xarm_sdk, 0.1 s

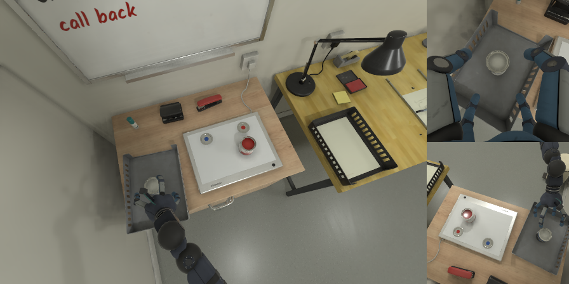R 390 168 156, 59 26 -76, -21 -86 -46, 121, tips 0 -69 146, 69 0 146, 0 68 147, -68 0 146. Camera 253 -18 901, 34 -11 -93, -32 -95 0
arm.set_servo_cartesian([389.6, 167.5, 155.6, -149.1, -27.3, -29.3])
arm.set_gripper_position(686)
arm.move_thumb(0.0, -68.7, 146.4)
arm.move_index(68.7, 0.0, 146.4)
arm.move_middle(0.2, 68.4, 146.6)
arm.move_ring(-68.5, 0.3, 146.5)

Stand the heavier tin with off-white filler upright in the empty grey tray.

arm.set_servo_cartesian([386.8, 165.9, 160.7, -148.2, -27.5, -29.7])
arm.set_gripper_position(689)
arm.move_thumb(0.0, -69.6, 146.3)
arm.move_index(69.0, 0.2, 146.2)
arm.move_middle(0.2, 68.8, 146.5)
arm.move_ring(-68.9, 0.3, 146.4)
